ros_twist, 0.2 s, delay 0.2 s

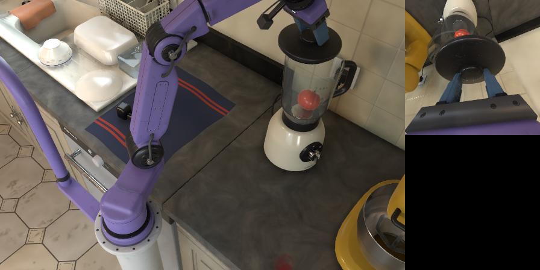R 527 -122 414, 49 -12 -86, 25 97 0, 50. Camera -216 -473 971, 47 45 -76, 68 -74 -2

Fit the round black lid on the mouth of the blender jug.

twist: {linear: {x: -0.003, y: -0.012, z: 0.000}, angular: {x: 0.00, y: 0.00, z: 0.00}}
gripper: {position: 0.040}
